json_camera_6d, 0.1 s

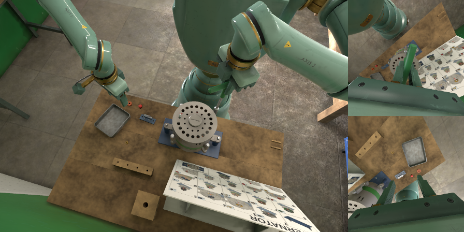R -193 -64 677, 0 41 91, -76 -59 26, 58. L 151 -81 564, -1 40 92, 39 85 -37, 14. Base. Camera 1574, 0 -41 -91
{"right": {"position": [-0.193, -0.064, 0.677], "rotation": [-0.647, 0.694, -0.316, -0.763, -0.591, 0.264], "gripper": 0.058}, "left": {"position": [0.151, -0.081, 0.564], "rotation": [0.922, -0.351, 0.162, 0.387, 0.845, -0.368], "gripper": 0.014}, "base": [0.000, 0.000, 0.000]}

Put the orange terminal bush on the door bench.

{"right": {"position": [-0.194, -0.064, 0.677], "rotation": [-0.647, 0.694, -0.316, -0.763, -0.590, 0.264], "gripper": 0.058}, "left": {"position": [0.150, -0.082, 0.563], "rotation": [0.633, -0.707, 0.317, 0.775, 0.579, -0.256], "gripper": 0.000}, "base": [0.000, 0.000, 0.000]}
